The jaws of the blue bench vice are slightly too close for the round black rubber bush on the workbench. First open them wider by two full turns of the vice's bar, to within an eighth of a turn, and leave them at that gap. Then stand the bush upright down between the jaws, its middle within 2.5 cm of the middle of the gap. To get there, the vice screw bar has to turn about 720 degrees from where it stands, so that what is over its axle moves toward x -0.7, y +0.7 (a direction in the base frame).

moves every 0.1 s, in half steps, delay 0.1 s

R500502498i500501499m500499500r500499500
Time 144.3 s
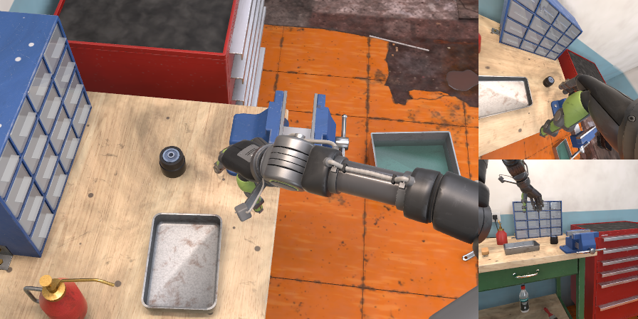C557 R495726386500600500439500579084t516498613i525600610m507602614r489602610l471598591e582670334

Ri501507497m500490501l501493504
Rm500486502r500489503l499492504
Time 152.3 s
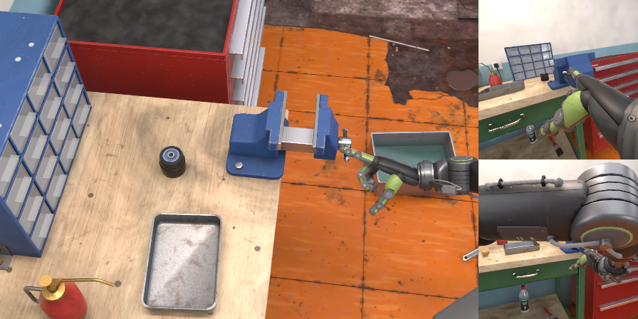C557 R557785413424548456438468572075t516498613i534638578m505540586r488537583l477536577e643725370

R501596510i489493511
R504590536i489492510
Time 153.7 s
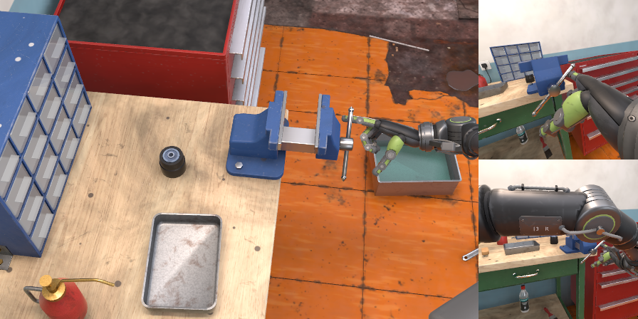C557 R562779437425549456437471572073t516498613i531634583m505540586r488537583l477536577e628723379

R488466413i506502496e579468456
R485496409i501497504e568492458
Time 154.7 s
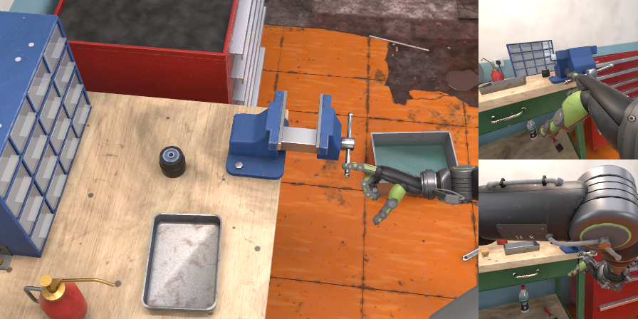C557 R562787412425550456437469571069t516498613i525627592m505540586r488537583l477536577e646725368

R546490495i508501499e503466494
R534488498i503504495
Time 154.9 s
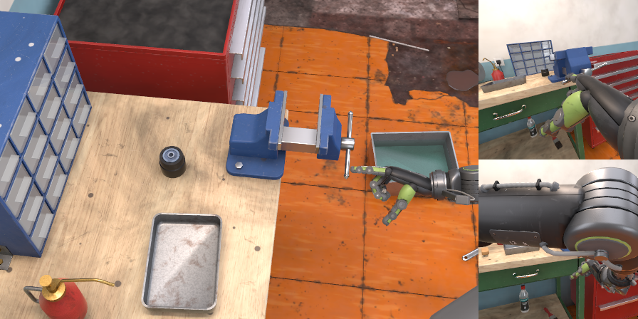C557 R567786411425549455437469571069t516498613i529627593m505540586r488537583l477536577e648724367

R518494502i500504495
Ri498504495
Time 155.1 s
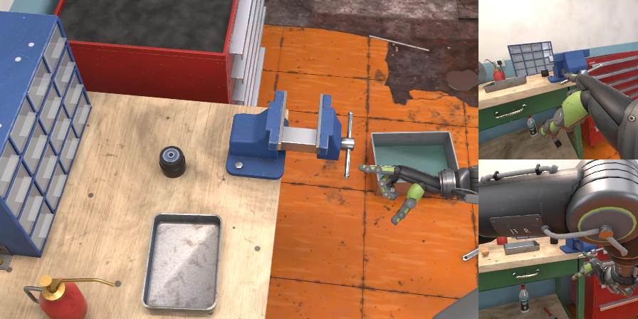C557 R569785411425549456437469571070t516498613i530628592m505540586r488537583l477536577e647720367

Ri499504495
Ri499504495
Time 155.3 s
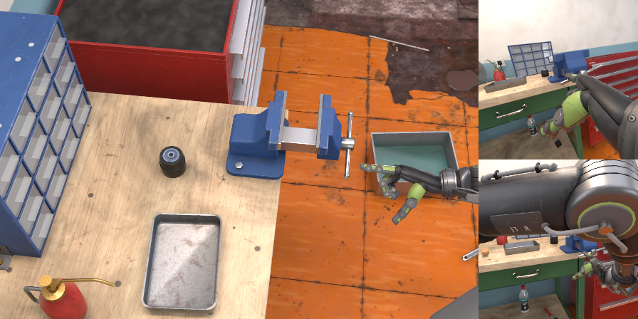C557 R570785411425549455437469571070t516498613i529629590m505540586r488537583l477536577e647720367

Ri500504495
Ri500504495
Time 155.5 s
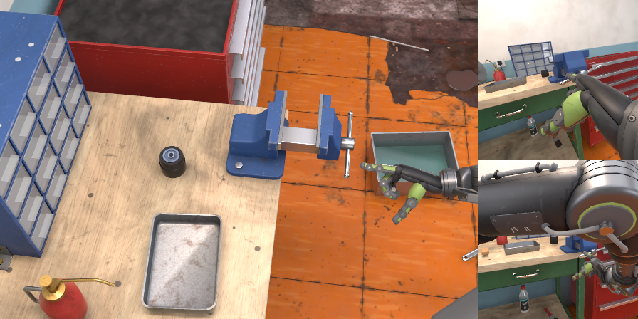C557 R570785411425549455437469571071t516498613i528630589m505540586r488537583l477536577e647720367

R496500500i500504495
R496498500
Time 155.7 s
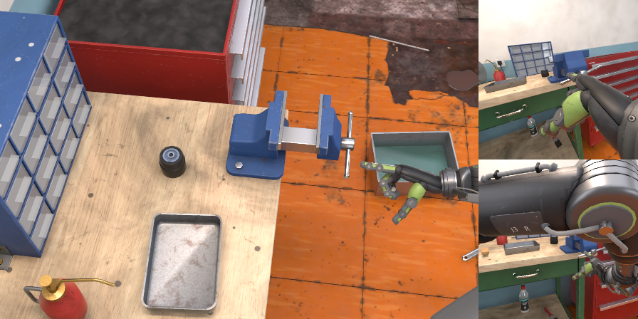C557 R570785411425549455437469571072t516498613i529632587m505540586r488537583l477536577e647720367

hold
Ri500500499
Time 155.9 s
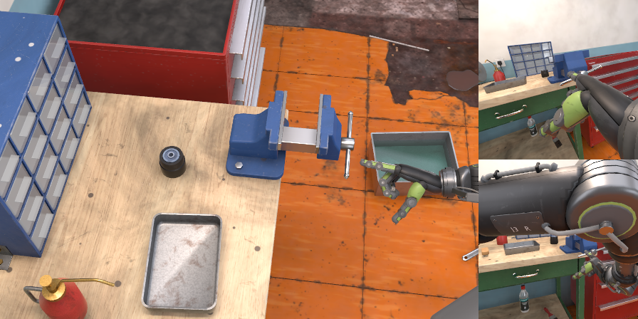C557 R569784411425549455437469571072t516498613i528633585m505540586r488537583l477536577e647720367

hold
hold
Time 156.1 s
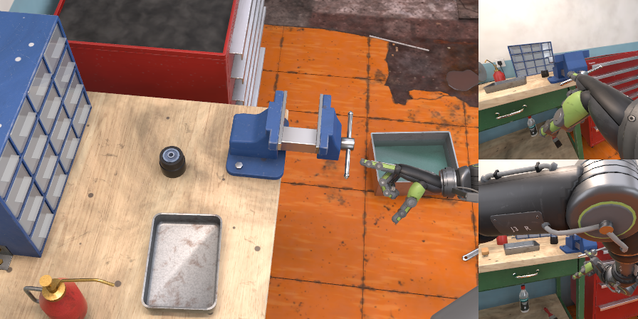C557 R569784411425549455437469571072t516498613i528632587m505540586r488537583l477536577e647720367

Ri501500500
Ri500494507m500506509r500500499
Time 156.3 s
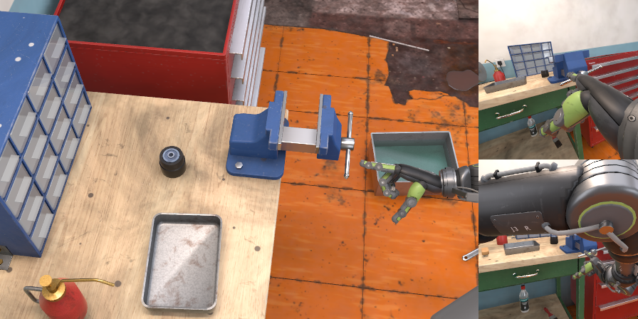C557 R569784411425549455437469571071t516498613i528631588m505540586r488537583l477536577e647720367

Ri499484514m501522522r500501492l501500496
Ri498477518m502546527r500504487l500502489
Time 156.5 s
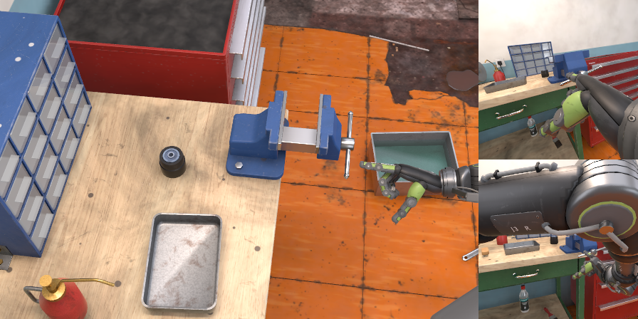C557 R569784411425549455437469571071t516498613i528624595m505547597r488537581l477536576e647720367

Ri498478514m502552518r500507484l498506484
Ri498485508m501539506r500507488l498507486
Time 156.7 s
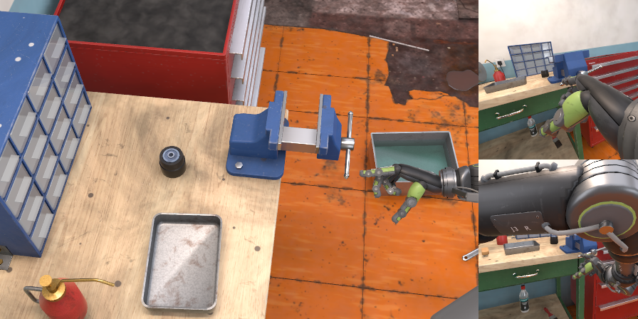C557 R569784411425549455437469571080t516498613i527608606m507581615r488541570l476538566e647720367

Rm500521499r500505494l499505493
Rr500503498
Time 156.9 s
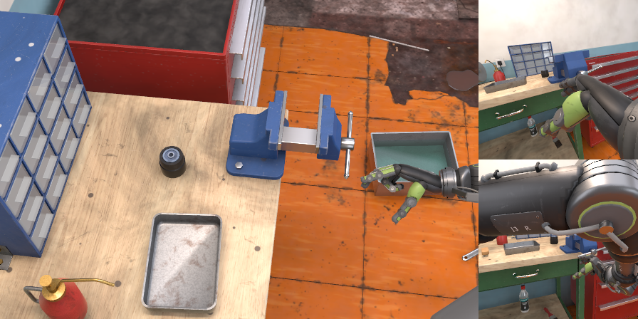C557 R569784411425549455437469571084t516498613i526601609m507599615r488545564l475542559e647720367

Rl500501499
R501488510t500502500i500499500m500499500
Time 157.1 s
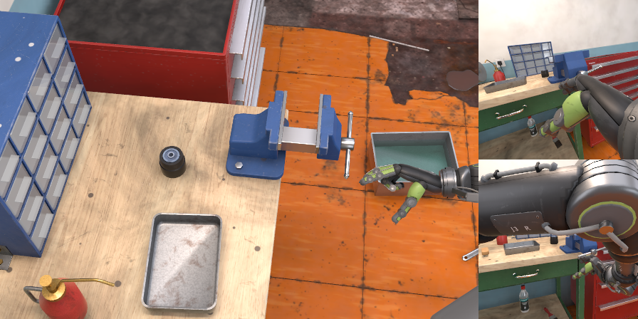C557 R569784411425549455437469571084t516498613i525600610m507602614r488546564l475543559e647720367

R505462528500502498500t500508501i500497501m500496500r500500499
R501436546498502496500t500502500i500499500m500499500r500500499
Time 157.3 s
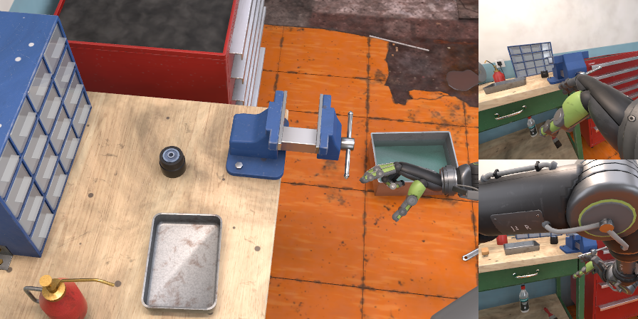C557 R570781414425550456437469572083t516501614i525599610m507600614r488546564l474543558e646717368

R494418555497504494500t500507501i500497501m500497501r500500499l500501499
R483414558497506494500t500497499i500501500m500501500r500500501l500501500
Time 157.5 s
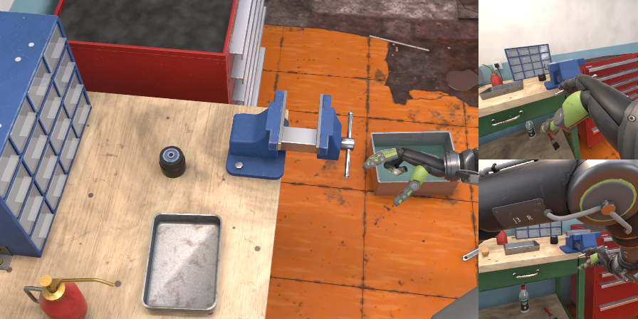C557 R570773420426551456437472573080t516503614i525598610m507599615r488546563l474544558e643712368

R469410558497508494500i500501500r500500501
R454416552498508496500l500500501
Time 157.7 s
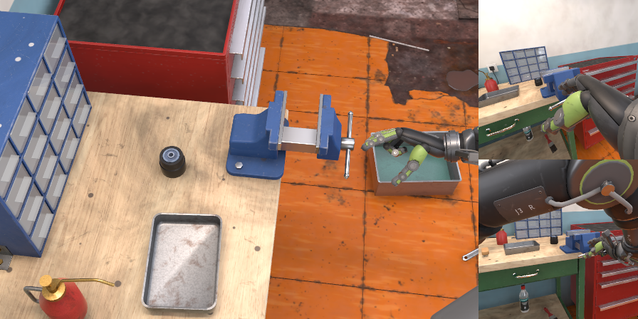C557 R567763426426552457439474575081t516502613i525599610m507599615r488546564l474544558e640707369

R437420546500510496500t500498500
R424430537500512496500
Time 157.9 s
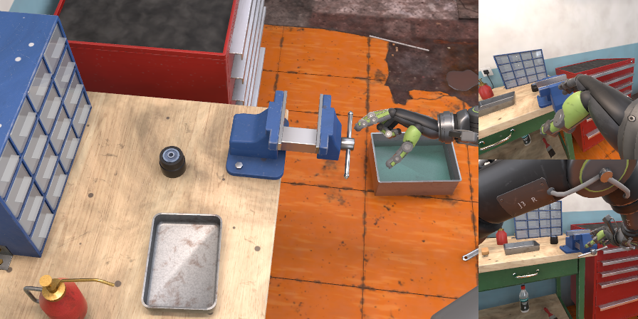C557 R561755431425553459441475577084t516500613i525599610m507600614r488546564l474544558e636703370

R413434532502514496500
R406446523502516496500
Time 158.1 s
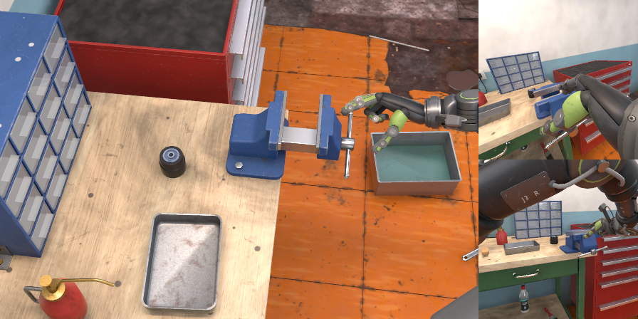C557 R552747435424554463444476579084t516500613i525599610m507600614r488546564l474544558e632700371

R399454516502518496500
R392462509502520496500
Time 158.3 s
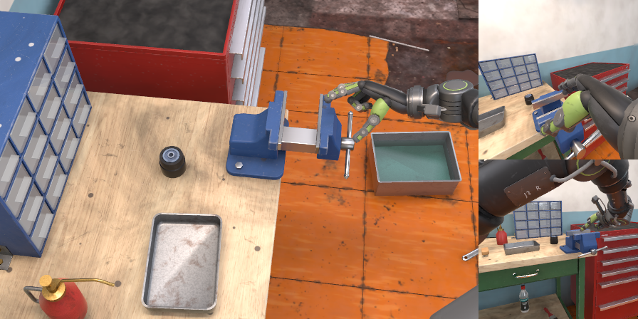C557 R542742438423555467448477582084t516500613i525599610m507600614r488546564l474544558e627696371

R392472505502520496500
R389478499502522498500
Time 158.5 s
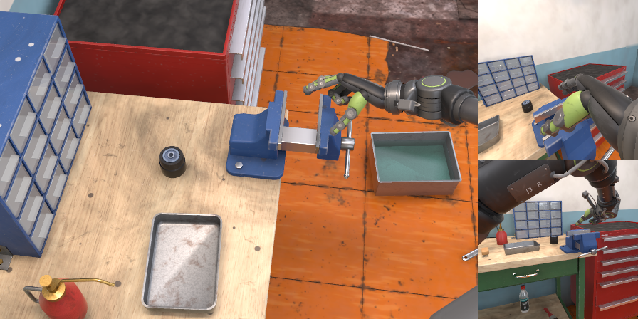C557 R530739438422556472453477585084t516500613i525599610m507600614r488546564l474544558e621694372

R387482495504522498500
R388488491504524498500
